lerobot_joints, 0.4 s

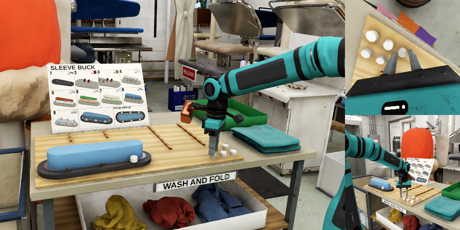R joints 13 -11 124 0 67 -28, 504 -104 39, 0 0 -100, -25 97 0, 32. Base. Camera -37 863 490, 58 -76 -29, -79 -61 4
{"j1.pos": 13.1, "j2.pos": -11.2, "j3.pos": 123.7, "j4.pos": -0.1, "j5.pos": 67.3, "j6.pos": -27.7, "grip.pos": 29, "forward.pos": 0.0, "left.pos": 0.0, "turn_left.pos": 0.0}

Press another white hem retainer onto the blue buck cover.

{"j1.pos": 13.1, "j2.pos": -10.7, "j3.pos": 124.7, "j4.pos": -0.1, "j5.pos": 65.8, "j6.pos": -27.7, "grip.pos": 15, "forward.pos": 0.0, "left.pos": 0.0, "turn_left.pos": 0.0}
